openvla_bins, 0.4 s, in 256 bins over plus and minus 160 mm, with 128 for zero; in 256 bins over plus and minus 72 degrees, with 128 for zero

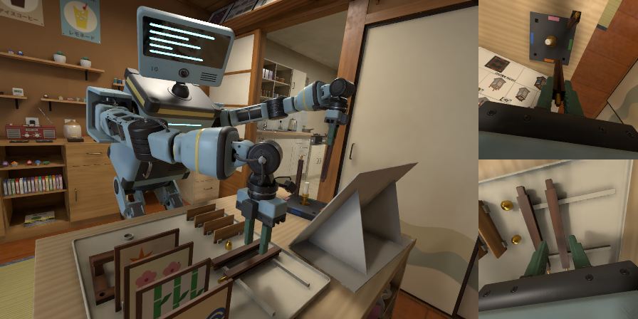R 39 197 511, -8 98 20, 69 21 -70, 36. L 366 -68 871, -13 98 18, 65 -5 76, 17. Base. Camera 360, 9 -98 -19

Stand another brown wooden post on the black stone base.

128 131 128 127 130 129 84 131 187 144 130 123 124 1 128 128 128
